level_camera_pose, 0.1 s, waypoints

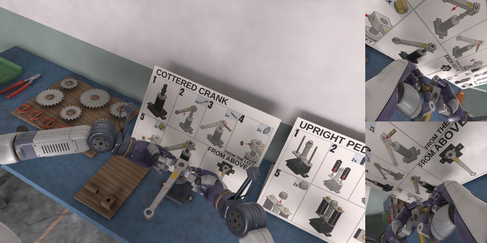R 78 650 477, -88 0 47, 36 64 67, 7, tips 17 31 106, 18 64 108, 6 43 74, -10 40 66, -22 39 59. L 53 649 490, 86 2 -51, -35 -71 -61, 7, tips 18 -31 106, 18 -63 108, 7 -44 74, -10 -40 66, -21 -39 59. Base. Camera 775, 7 70 71, 99 -10 0
R519663369412500547536564567007t500500500i500500500m500500500r500500500l500500500 L513662372586502449465429439007t500500500i500500500m500500500r500500500l500500500 B500500500

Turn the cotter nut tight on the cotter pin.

R519663369412500547536564567008l500500499 L513662372586502448470420448008t501500500i500501500l500500499 B500500501
